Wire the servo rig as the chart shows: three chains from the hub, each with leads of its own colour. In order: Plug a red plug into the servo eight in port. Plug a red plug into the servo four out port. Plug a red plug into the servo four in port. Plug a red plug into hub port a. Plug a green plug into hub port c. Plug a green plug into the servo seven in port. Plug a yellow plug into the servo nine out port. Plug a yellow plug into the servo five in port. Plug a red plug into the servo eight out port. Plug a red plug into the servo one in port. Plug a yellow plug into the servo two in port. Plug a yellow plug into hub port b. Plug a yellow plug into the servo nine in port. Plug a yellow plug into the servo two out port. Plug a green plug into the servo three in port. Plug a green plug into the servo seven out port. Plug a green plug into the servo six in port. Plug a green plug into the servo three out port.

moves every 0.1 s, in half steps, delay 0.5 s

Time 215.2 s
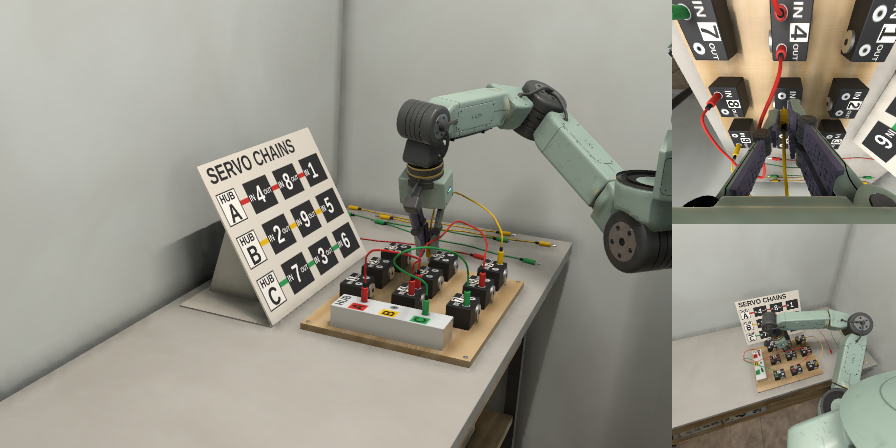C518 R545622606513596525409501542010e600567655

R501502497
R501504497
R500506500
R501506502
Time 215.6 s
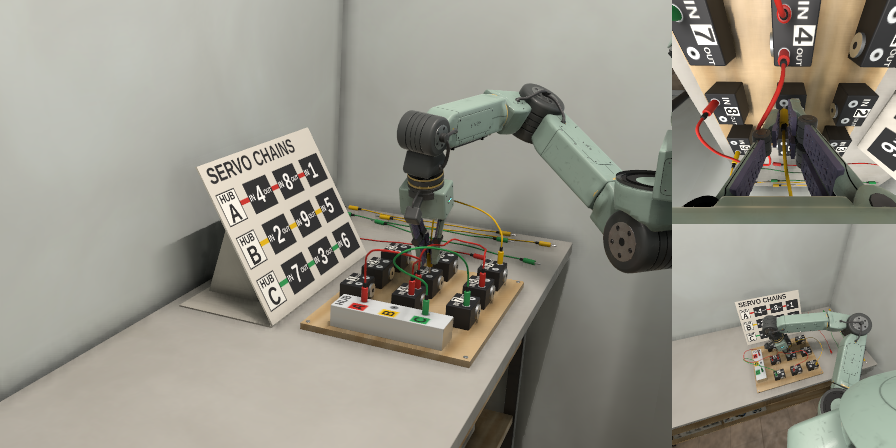C518 R546626605513596525409501542010e599569656

R500508500
R500508500
R500508500
R500506500
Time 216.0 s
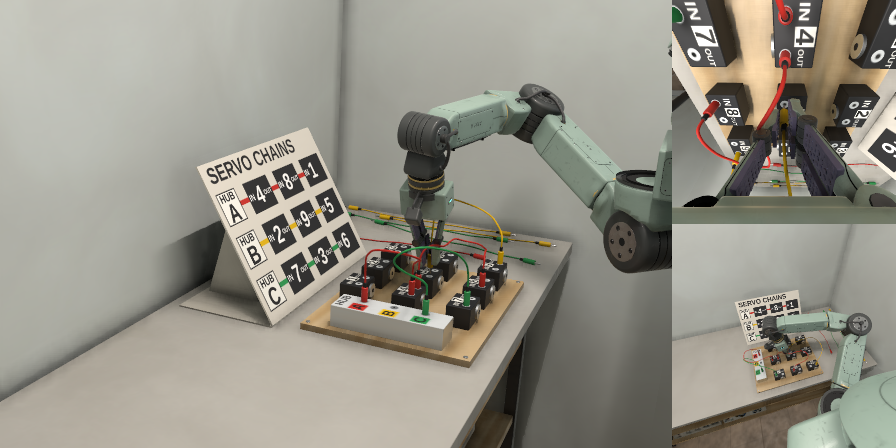C518 R546627605513596525409501542010e599569656

hold
hold
hold
R499506498
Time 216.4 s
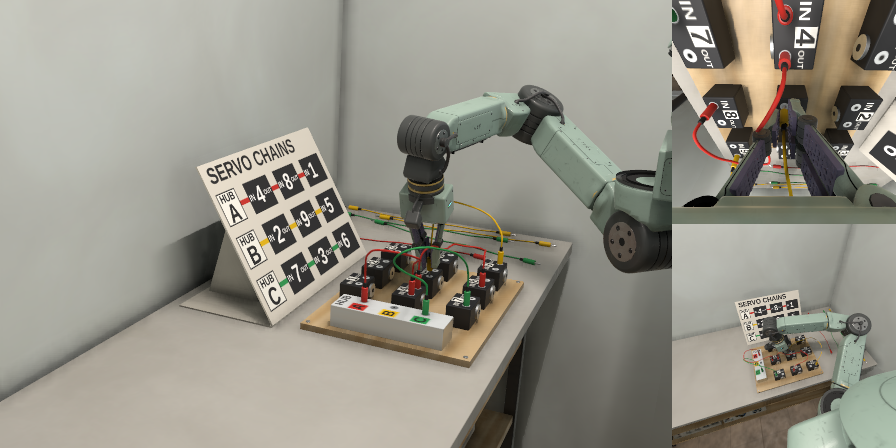C518 R546628605513596525409501542010e599569656

R499510498
R499514498
R499514498
R499516498
R499518498
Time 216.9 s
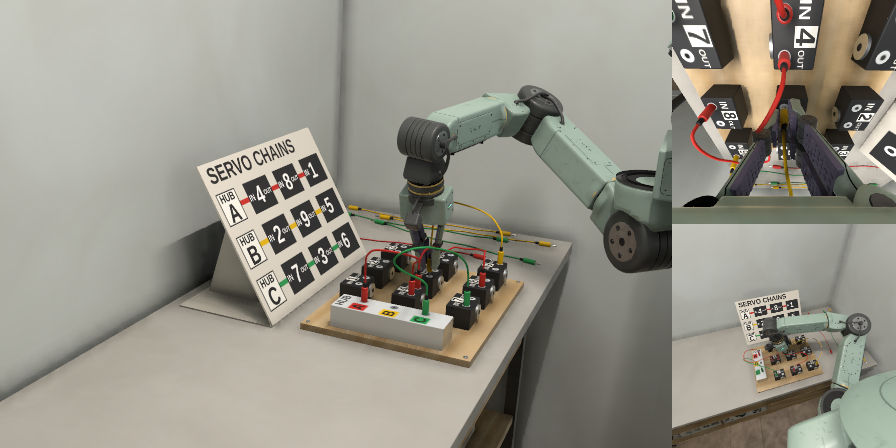C518 R546628605513596526409501542010e599569656

R499516498
hold
hold
R499504498
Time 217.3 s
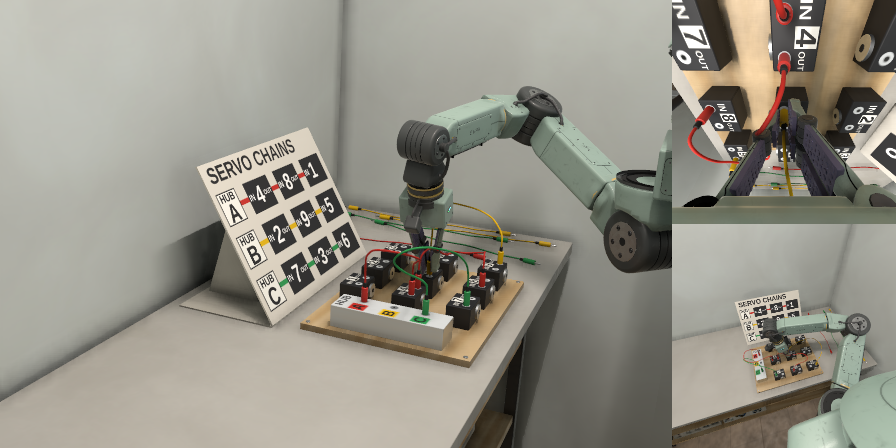C518 R546630605513596526409501542010e598570656

R499496498
hold
hold
hold
R499498498500500500514
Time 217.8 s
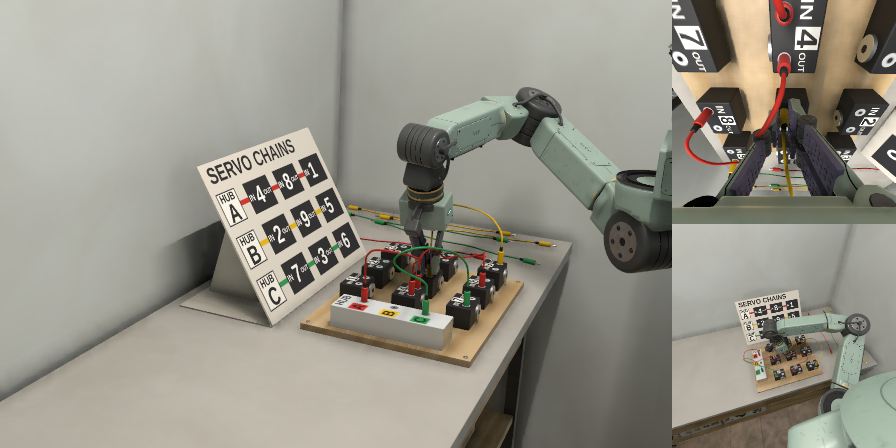C518 R546631605513596526409501542010e598571656

R499498498500500500512
hold
hold
hold
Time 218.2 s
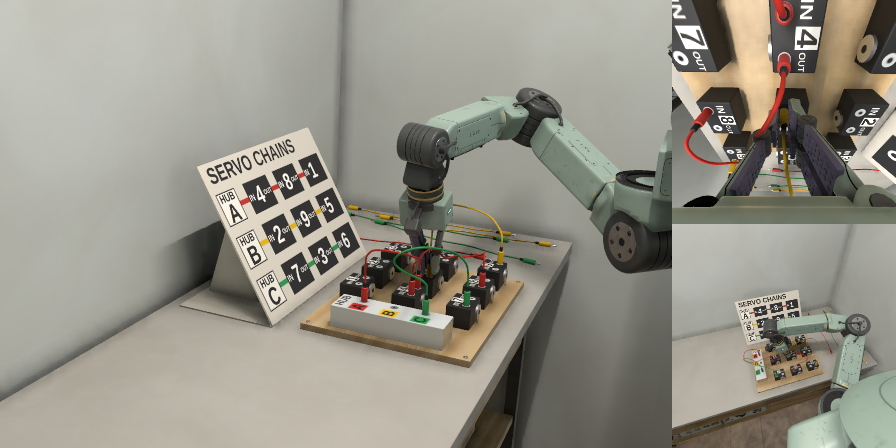C518 R546631605513596525409501542010e599571657

hold
R500484500
R500468500
R502460499
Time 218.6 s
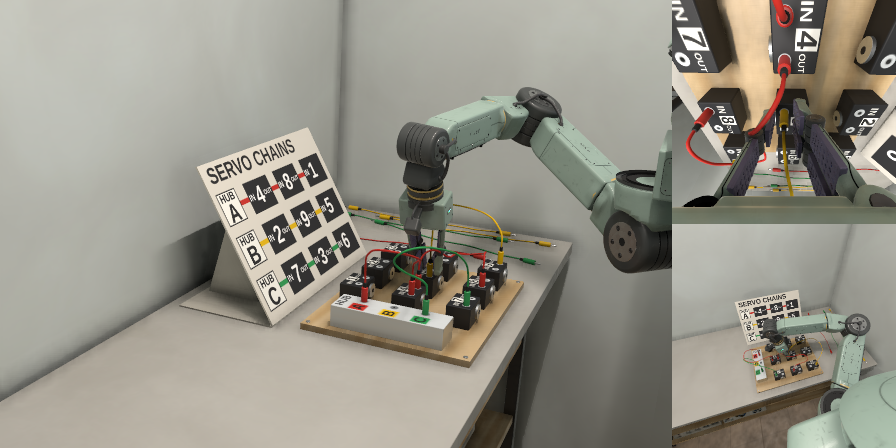C518 R546631605513596525409501542022e598570656

R502460499
R500456500498498501500
R499452503496498502500
R500448504493498503500
R498448505492496506500
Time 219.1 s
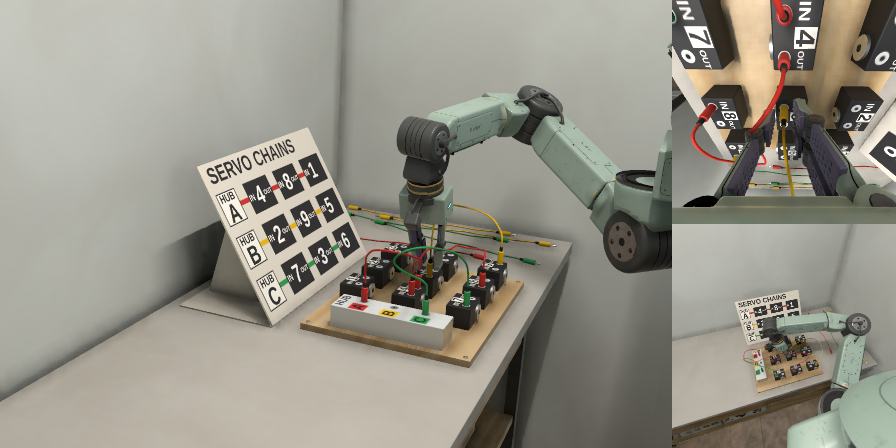C518 R546627605513596525409501542022e599569656

R501454511490492507500
R506464517489488505500
R516472530490482502500
R526478543490476502500
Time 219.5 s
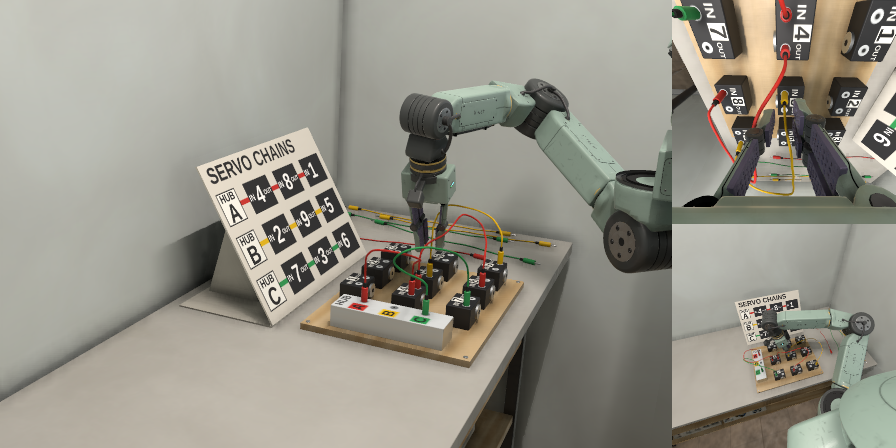C518 R546618605512596524409501542022e601566655

R536484558488472503500e569528534
R539488570488468503500e588518528
R541492569491468500500e590508518
R540496568493466499500e582514515
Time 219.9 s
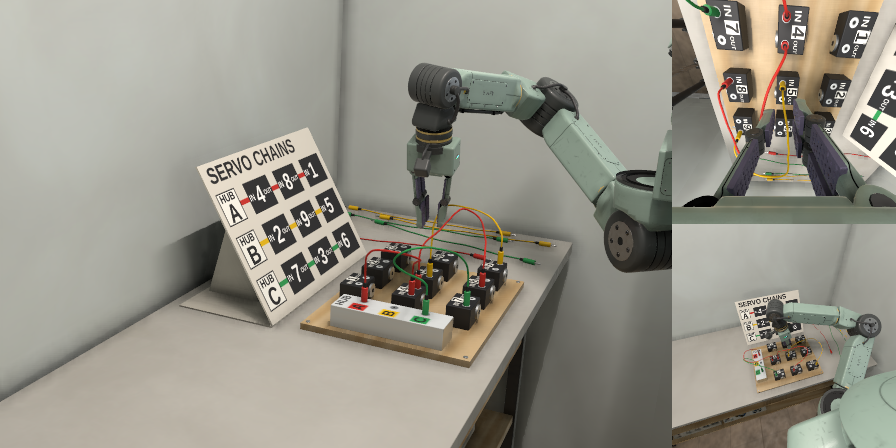C518 R547607609506598516406500534022e609567659

R541500569493464499500e579514510
R540504572495464498500e580504503
R538508573497464499500e577498495
R536512574497464499500e572500493
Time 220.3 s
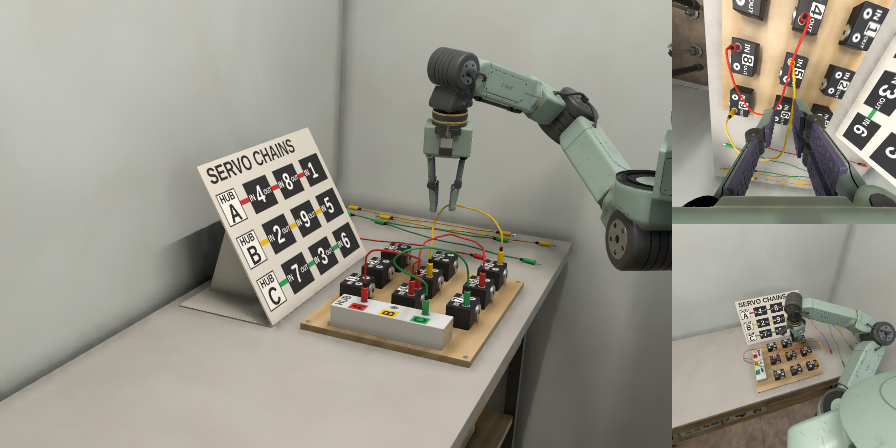C518 R554603622501600509401500513022e626572665

R534514570497464499500e557508496
R532512565497466499500e550508495
R531514558497466499500e545506493
R528516551497466499500e542500490
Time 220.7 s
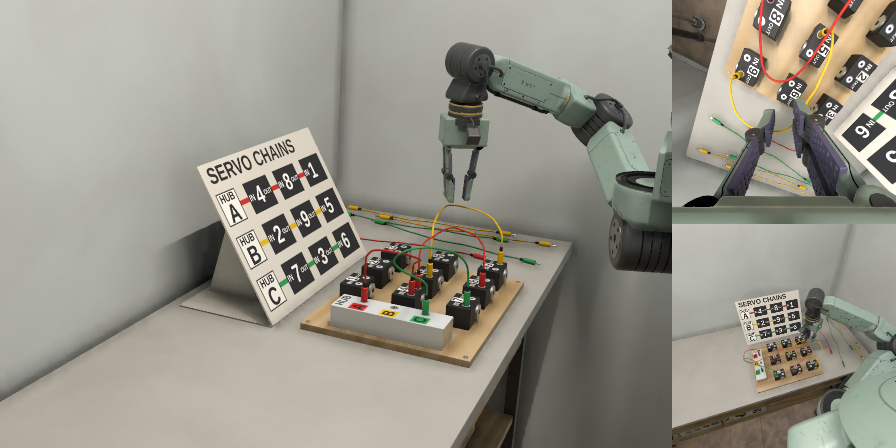C518 R562603635500600504401500489022e640574667

R525522546499468498500
R525530544502470499500e532512494
R523540540500472500500e535506490
R521546537500474500500
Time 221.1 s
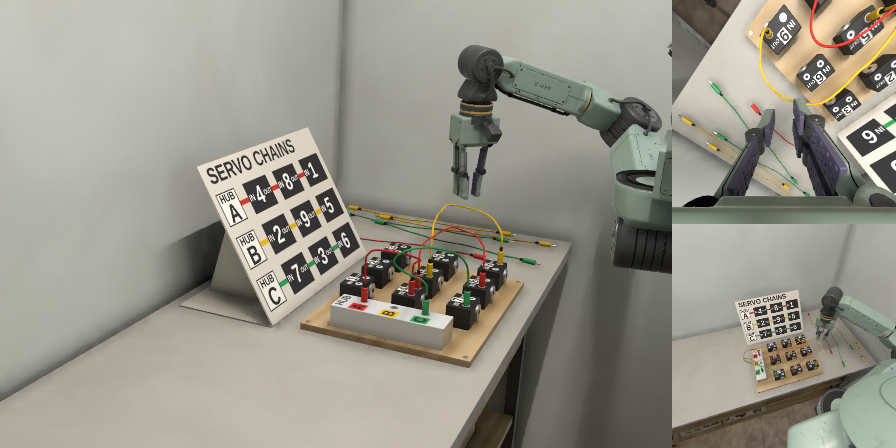C518 R570606650499600501407500463022e654575666

R517552527500474500500e522524501
R512552521502476499500e523506494
R509548516502478499500e519506493
R507544510501480502500
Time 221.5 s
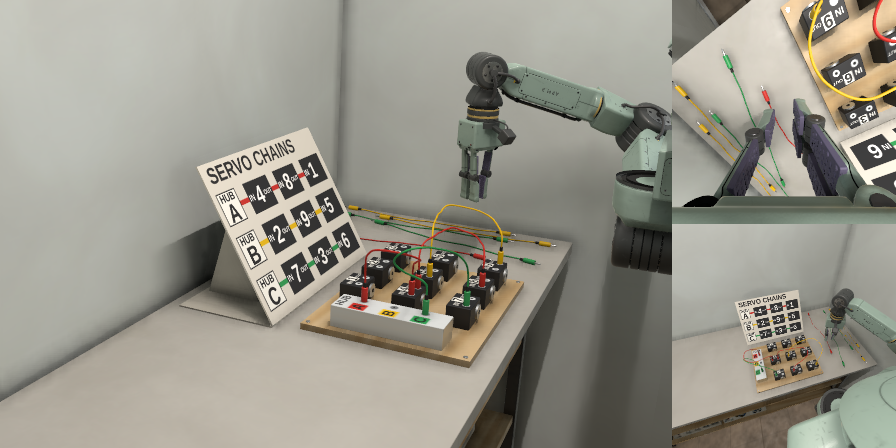C518 R575611661500600500419500442022e662578664

R505542506501486502500
R503538503500494500500
R502538499500498500500
R497536499
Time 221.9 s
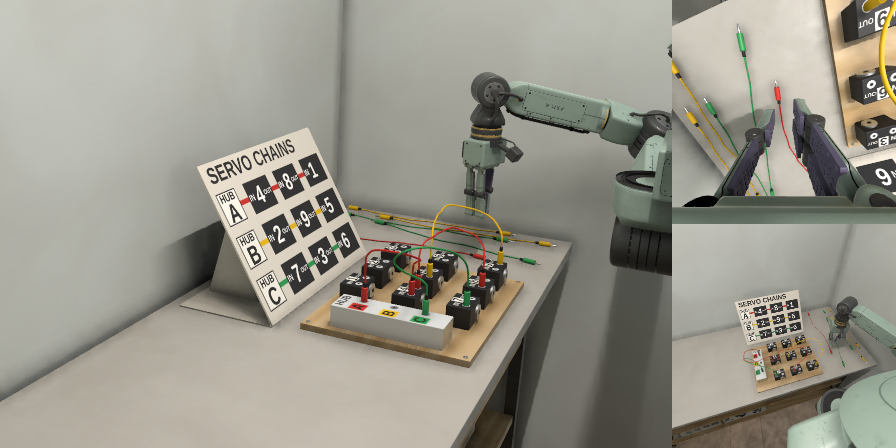C518 R579622667500600500432500427022e667581663

R497520499
R500508500
hold
hold
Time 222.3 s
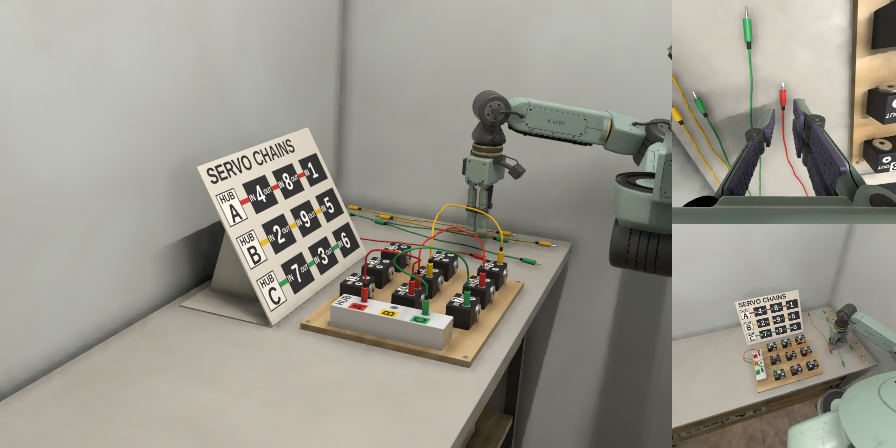C518 R581632669500600500440500420022e670587664

R501506502
R501514502
R502520504
R500524504
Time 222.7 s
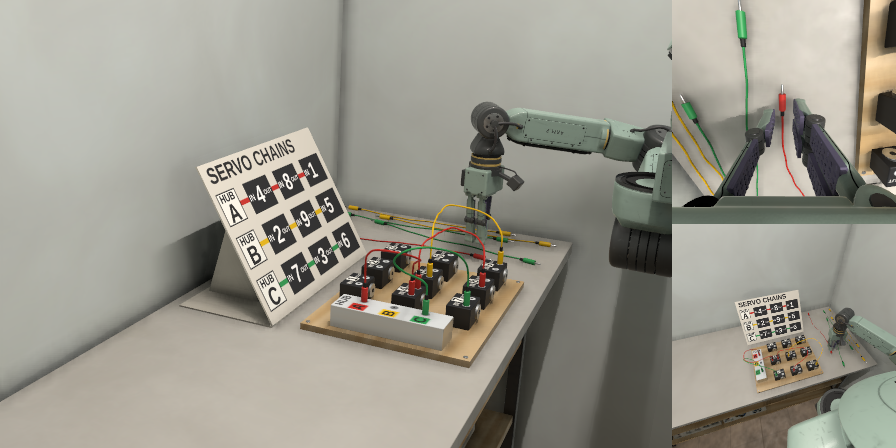C518 R580636669500600500440500420022e670588665

R499528503
R500528500
R500524500
R500518500
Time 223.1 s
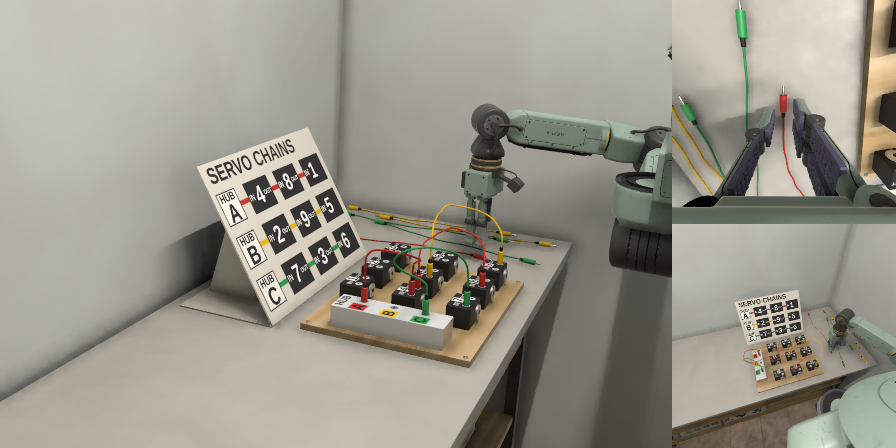C518 R581638669500600500440500420022e670589665

hold
hold
hold
R500500500500502500486
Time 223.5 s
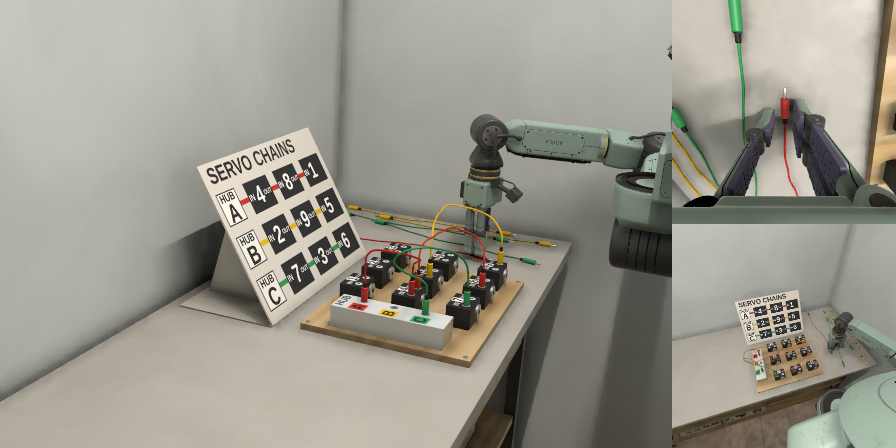C518 R581644670500600500440500420022e671592665

hold
hold
hold
hold
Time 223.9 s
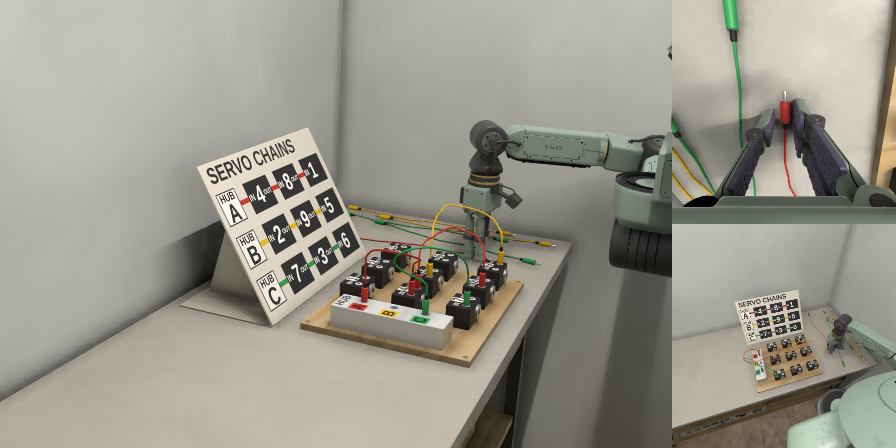C518 R581646670500600500440500420022e671593665

hold
R500500500500500500497
hold
hold
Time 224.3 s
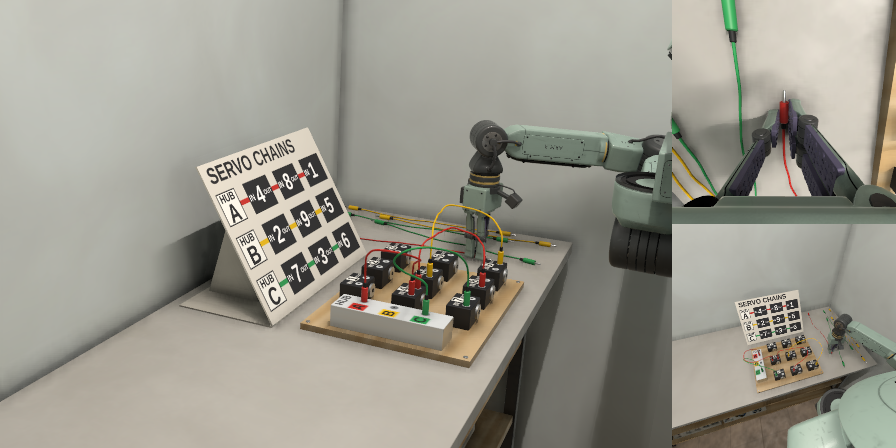C518 R581646670500600500439500421011e671593665

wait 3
R495488504500504500500
R492474506499508498500
R489472505499510498500
R487478506502514499500
R487486506503518501500
R485492507503520501500
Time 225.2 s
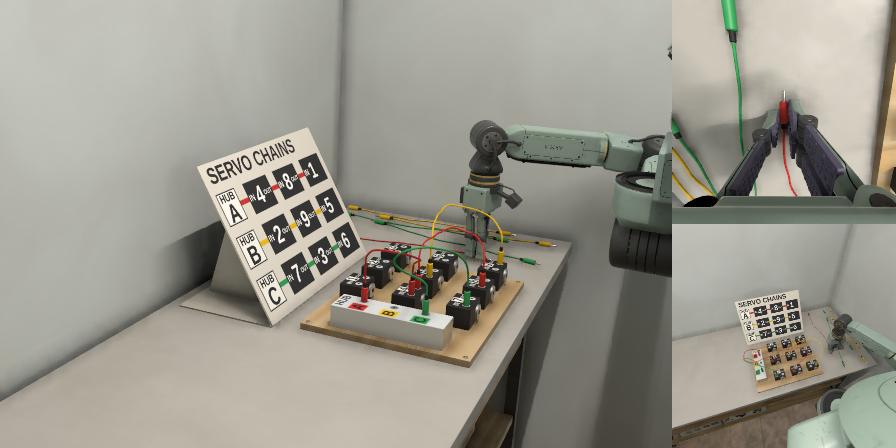C518 R581646670500600500439500421010e671593665

R482494508503524503500
R480494509503528503500
R477494508505530502500
R476496509505530502500
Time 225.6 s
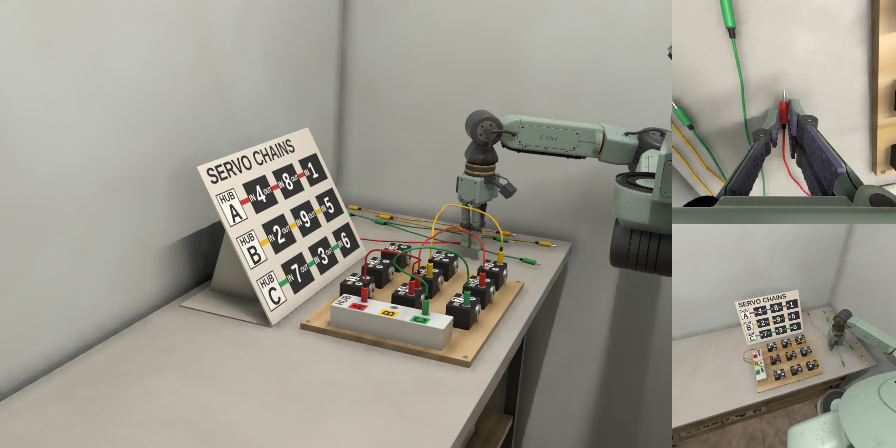C518 R578640671500600500431500428010e667589666

R476498511506532504500
R475498512506534504500e480480500
R476496509503534503500
R475496507503538503500
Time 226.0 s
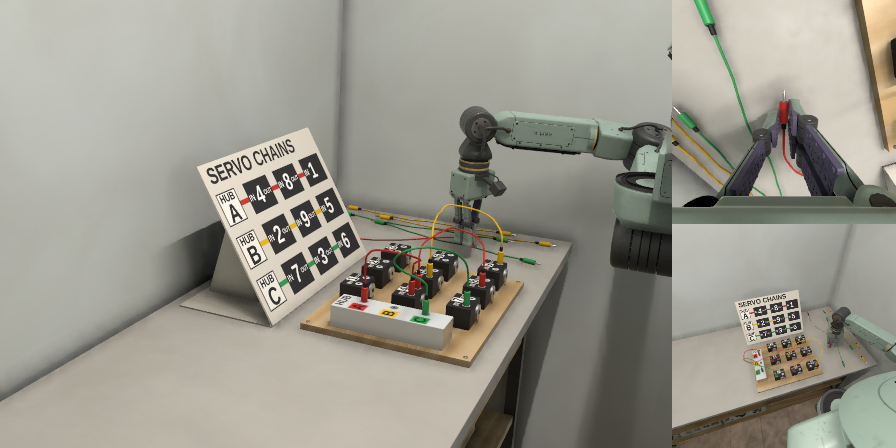C518 R574639673499600503419501441010e665587666

R478498506506538504500
R479500503510538502500
R478500499512536501500
R477500493511536499500
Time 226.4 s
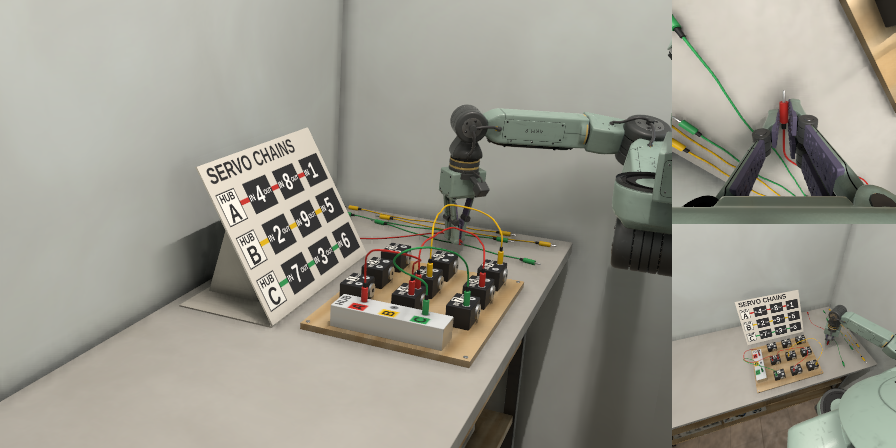C518 R568638676499600507406501467010e659582667

R477500484509534500500e463494506
R478500481509532500500e461510511
R479502479511532499500
R482502475511530499500
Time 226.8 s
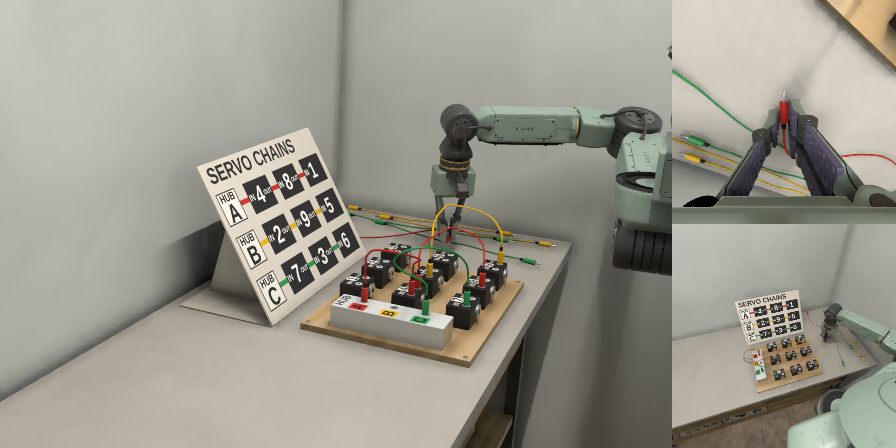C518 R564638676500599513400501491010e655580667

R486500474508524498500
R489502472506520499500
R489506467505516497500
R492508464507512497500
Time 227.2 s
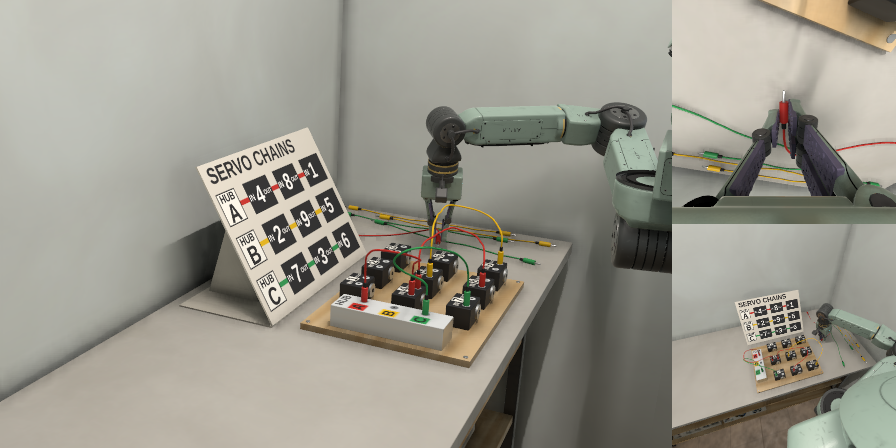C518 R559638673504598519402501517010e647578668

R493510466507510497500
R493512475505508497500
R494518483
R496522486500502500500
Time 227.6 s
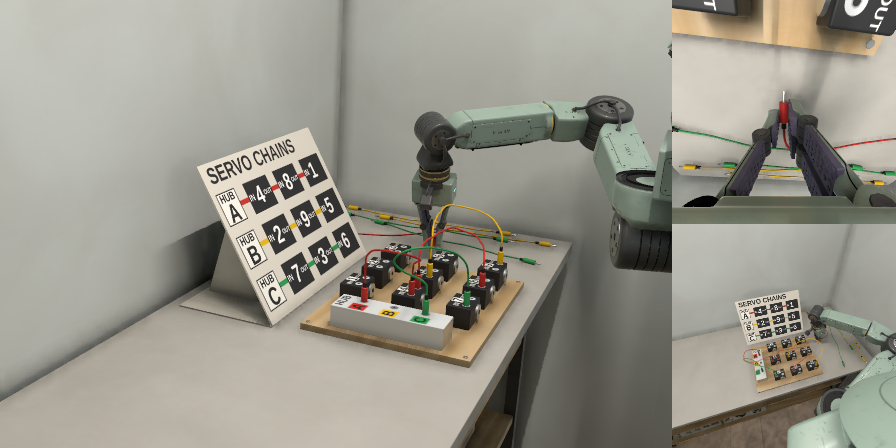C518 R556639667509597524406500535010e640575667

R498514492
hold
hold
hold
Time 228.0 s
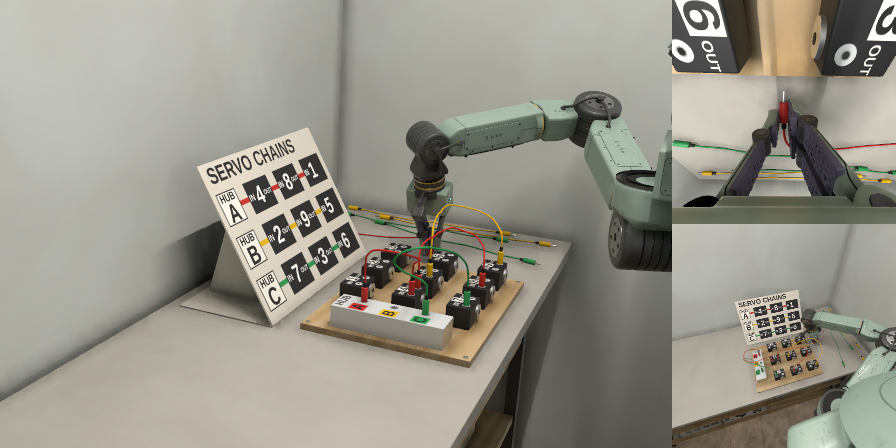C518 R554641661513595528409500541010e633573666

R497502497
R495502494
R496502491
R498502490
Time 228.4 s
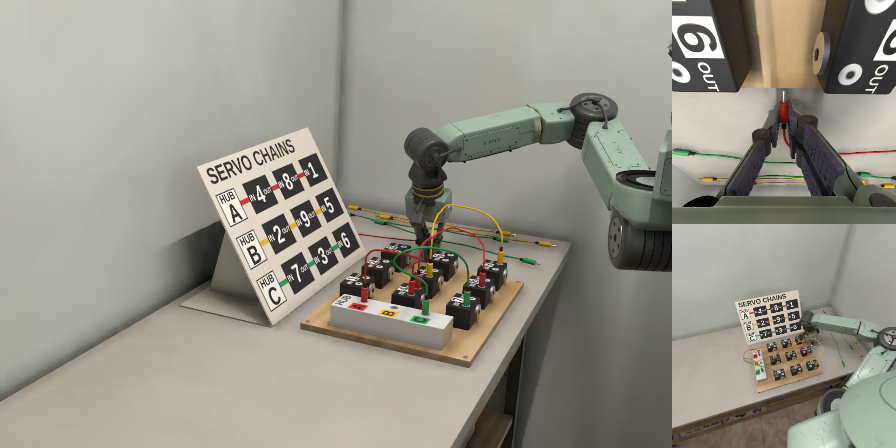C518 R554644659513595528409500542010e632574667

R499500494499500503500
R498500496497500503500
R498498496495500503500
R497494495493500503500
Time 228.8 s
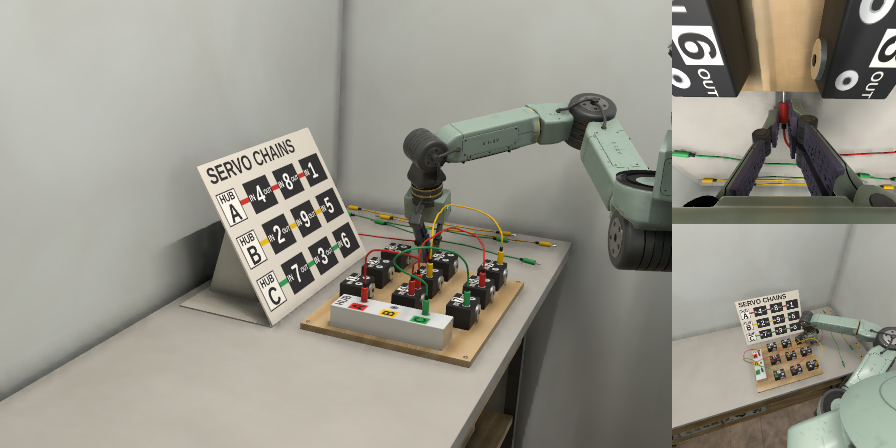C518 R553644658513595528409500542010e631574667

R498490492491500504500
R498488490489498505500
R495488489487498506500
R494488487487500506500
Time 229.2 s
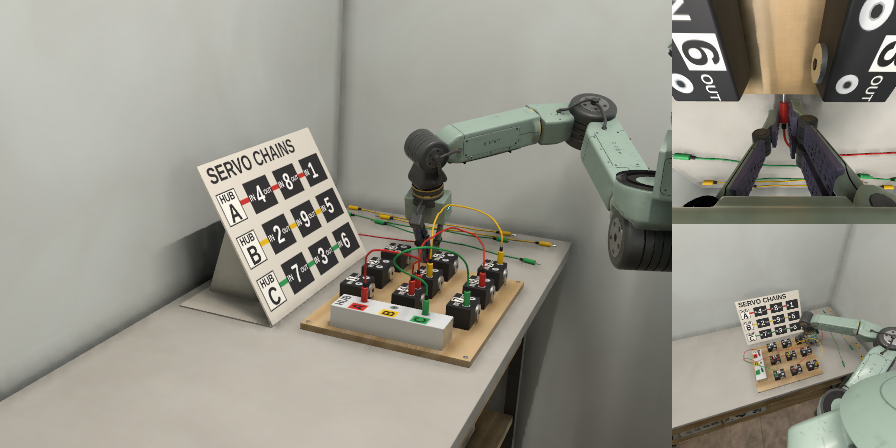C518 R553644658512596527409500542010e632574667

R494490487487500506500
R492492488485500507500
R492494486485498507500
R492494488485498507500
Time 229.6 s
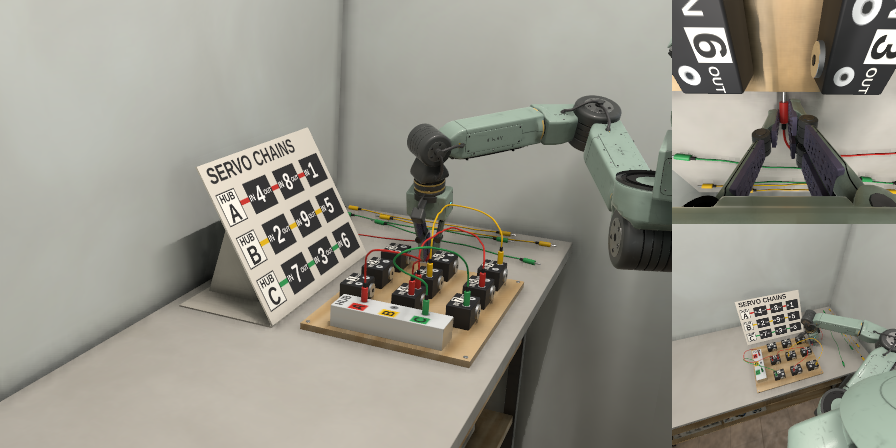C518 R553642658510597521409500542011e634575668

R494494487485500507500
R495496489485500507500
R495498489487500506500
R496498491489500505500
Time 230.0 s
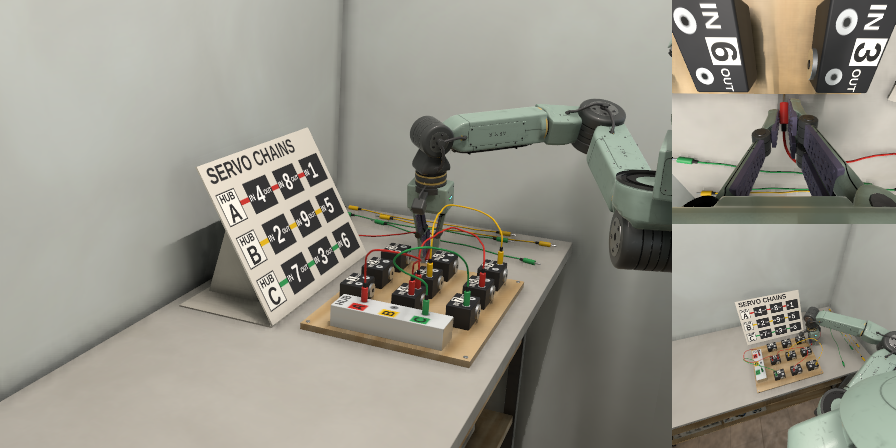C518 R552640656506599514409500542011e636577668

R497500493
R498500496
hold
hold
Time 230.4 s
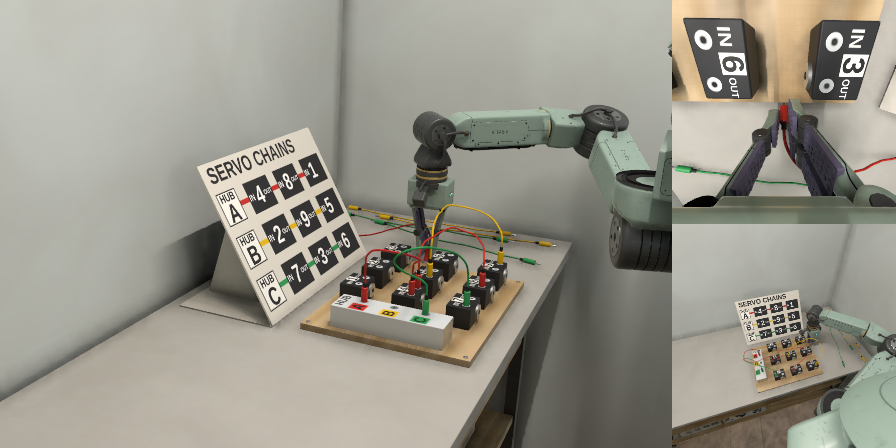C518 R551639653501600503409500542010e639581669

hold
hold
R501496502
R502490504498500501495
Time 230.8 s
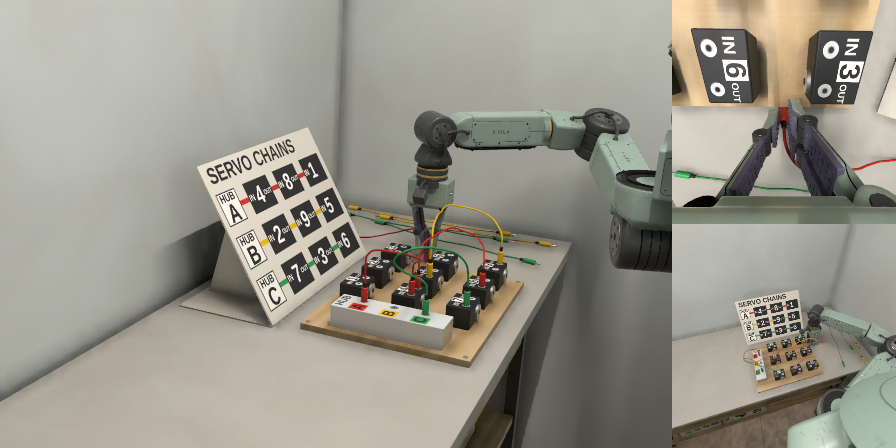C518 R551639653500600501409500542010e639581670

R502476504
R502464504
R504462505
R506466508
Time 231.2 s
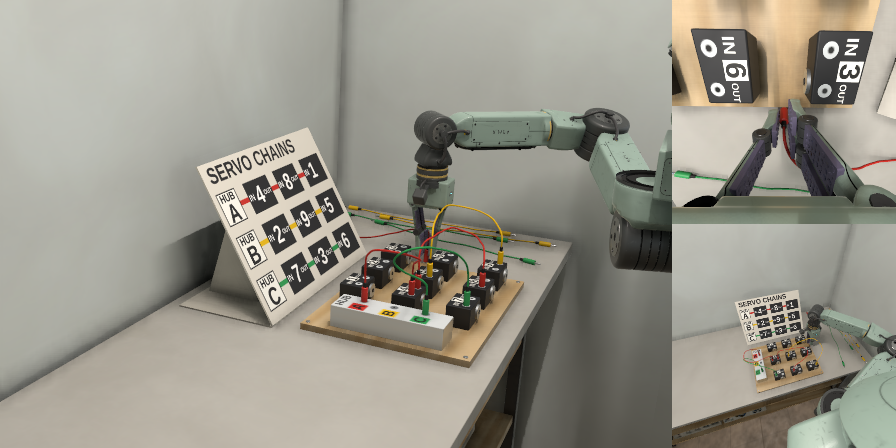C518 R551639653500600501409500542010e639581670

R514470522
R526472532
R534478540
R535480539
